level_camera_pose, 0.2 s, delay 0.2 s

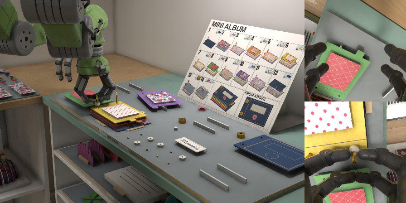R -177 431 1263, 0 100 0, -89 0 -46, 9, tips 18 -13 131, 18 11 131, -18 6 129, -18 -6 129. L -269 389 1449, 0 100 0, 45 0 89, 85, tips 18 51 147, 18 -51 147, -18 -51 147, -18 51 147. Base. Camera 1277, 0 32 95, 100 -1 0
R456608566500600500411500454009t500500500i500500500m500500500r500500500 L433597612500600500545500589085t500500500i500500500m500500500r500500500 B500500500

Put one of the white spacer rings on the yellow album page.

R456610566500600500411500454000t500505497i500492496m500496497r500504498 L433597612500600500545500589086i500499500m500499500
